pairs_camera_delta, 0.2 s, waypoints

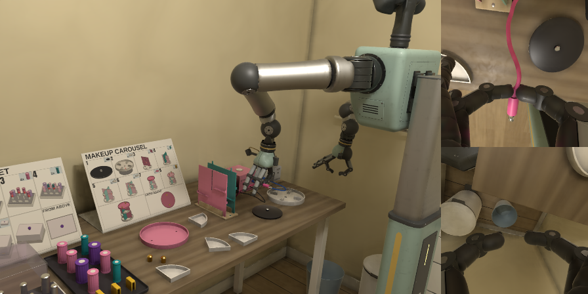R 543 127 1872, -18 92 34, -92 -28 27, 22, tips 0 -21 129, 23 103 129, 0 19 130, -23 102 129. L 163 152 1557, -11 95 29, 68 -14 72, 2, tips 0 11 129, 23 -78 145, 0 -9 130, -23 -78 145. Base. Camera 1492, 6 -96 -27

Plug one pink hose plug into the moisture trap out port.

R: position x=+0 y=+0 z=+0 grip=+1 thumb thumb_x=+0 thumb_y=+0 thumb_z=+0 index index_x=+0 index_y=+0 index_z=+0 middle middle_x=+0 middle_y=+0 middle_z=+0 ring ring_x=+0 ring_y=+0 ring_z=+0 | L: position x=+8 y=-45 z=-10 rotation rx=-2.8 ry=+0.5 rz=-4.2 grip=-2 thumb thumb_x=+0 thumb_y=-9 thumb_z=-6 index index_x=+0 index_y=+0 index_z=+0 middle middle_x=+0 middle_y=+14 middle_z=-9 ring ring_x=+0 ring_y=+0 ring_z=+0 | base forward=+0 left=+0 turn_left=+0.0
